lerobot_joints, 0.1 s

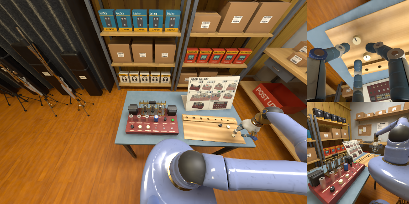R joints 103 67 66 91 -65 67 -59, 292 -456 93, 0 1 -100, 80 60 1, 36, tips 0 -26 147, 22 13 147, -22 13 146. Torso joints 597. Base. Head 0 52. Camera 15 150 794, 61 0 -79, 0 -100 0
{"j1.pos": 103.1, "j2.pos": 66.6, "j3.pos": 65.5, "j4.pos": 91.5, "j5.pos": -64.5, "j6.pos": 67.0, "j7.pos": -58.8, "grip.pos": 25, "thumb_x.pos": 0.0, "thumb_y.pos": -26.0, "thumb_z.pos": 146.9, "index_x.pos": 22.3, "index_y.pos": 12.7, "index_z.pos": 146.5, "middle_x.pos": -22.3, "middle_y.pos": 13.4, "middle_z.pos": 146.4, "t1.pos": 597.0, "forward.pos": 0.0, "left.pos": 0.0, "turn_left.pos": 0.0, "pan.pos": 0.1, "tilt.pos": 52.1}

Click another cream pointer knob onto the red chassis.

{"j1.pos": 102.2, "j2.pos": 67.9, "j3.pos": 63.8, "j4.pos": 91.0, "j5.pos": -65.9, "j6.pos": 65.3, "j7.pos": -56.9, "grip.pos": 26, "thumb_x.pos": 0.0, "thumb_y.pos": -26.0, "thumb_z.pos": 146.9, "index_x.pos": 22.3, "index_y.pos": 12.7, "index_z.pos": 146.5, "middle_x.pos": -22.4, "middle_y.pos": 13.4, "middle_z.pos": 146.3, "t1.pos": 597.6, "forward.pos": 0.0, "left.pos": 0.0, "turn_left.pos": 0.0, "pan.pos": 0.0, "tilt.pos": 52.1}
